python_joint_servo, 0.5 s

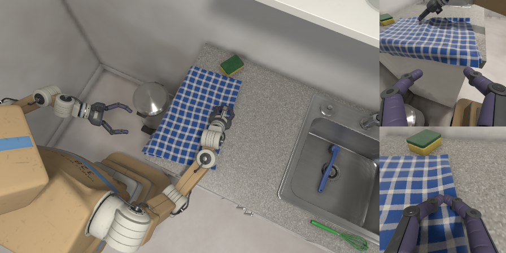R joints 16 10 15 93 -28 -52 107, 575 -373 927, 82 0 -57, 0 -100 0, 0, tips 0 -5 146, 0 6 148. L joints 22 24 -42 122 -51 -32 141, 326 -30 975, 30 -83 -47, -94 -34 0, 72, tips 0 45 146, 0 -44 147. Torso joints 556. Camera 142 -389 1956, 27 12 -96, 43 -90 1
right.servo_j([0.283, 0.172, 0.253, 1.620, -0.486, -0.906, 1.869])
right.gripper.move(0.000)
right.move_thumb(0.000, -0.005, 0.146)
right.move_index(0.000, 0.006, 0.148)
left.servo_j([0.382, 0.415, -0.731, 2.130, -0.888, -0.560, 2.469])
left.gripper.move(0.072)
left.move_thumb(0.000, 0.045, 0.146)
left.move_index(0.000, -0.044, 0.147)
torso.move(0.556)

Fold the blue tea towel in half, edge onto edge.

right.servo_j([0.280, 0.173, 0.247, 1.611, -0.474, -0.897, 1.861])
right.move_thumb(0.000, 0.006, 0.141)
right.move_index(0.000, -0.010, 0.139)
left.gripper.move(0.073)
